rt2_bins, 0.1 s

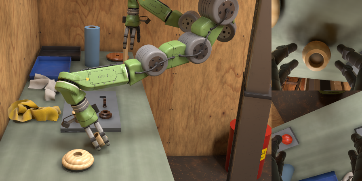R 504 -226 217, 0 0 -100, 0 100 0, 126, tips 18 -74 147, 18 74 147, -18 74 147, -18 -74 147. L 445 453 31, -37 -23 -90, 54 -84 -1, 75, tips 19 46 147, 18 -45 147, -18 -46 146, -18 46 147. Base. Camera 47 1624 735, 21 -90 -38, -97 -24 4

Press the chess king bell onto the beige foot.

0 128 128 128 128 128 128 0 128 128 128 128 128 128 128 128 128 128 128 128 129 128 127 124 135 128 103 128 128 128 128 128 128 128 128 128 128 128 128 128 128 128
